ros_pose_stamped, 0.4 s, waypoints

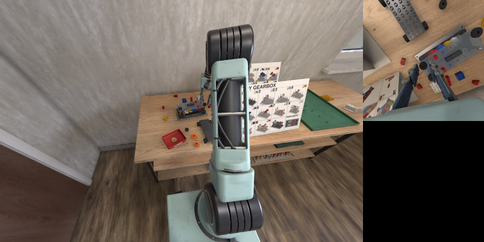R 593 -115 100, 0 0 -100, 20 98 0, 33. Base. Head -8 48. Camera -2 124 605, 66 -9 -74, -14 -99 0
pose: {position: {x: 0.5928, y: -0.1148, z: 0.1005}, orientation: {x: -0.103, y: -0.995, z: -0.001, w: 0.002}}
gripper: {position: 0.0333}
base: {forward: 0.0000, left: 0.0000, turn_left: 0.000}
head: {pan: -0.138, tilt: 0.836}

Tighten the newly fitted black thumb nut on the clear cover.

pose: {position: {x: 0.5930, y: -0.1137, z: 0.1008}, orientation: {x: 0.292, y: -0.956, z: 0.000, w: 0.002}}
head: {pan: -0.136, tilt: 0.834}
